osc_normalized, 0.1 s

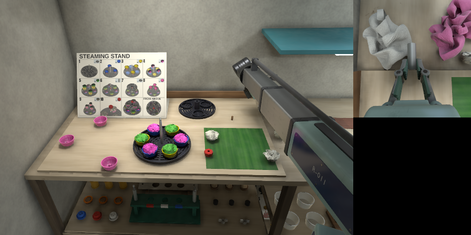R 315 -805 850, -50 -20 -84, -38 93 0, 20. Base. Camera 272 268 1456, 35 -76 -55, -91 -40 -3

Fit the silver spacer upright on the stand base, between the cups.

[0.014, 0.043, 0.000, 0.000, 0.000, 0.000, 0.79, 0.000, 0.000, 0.000]
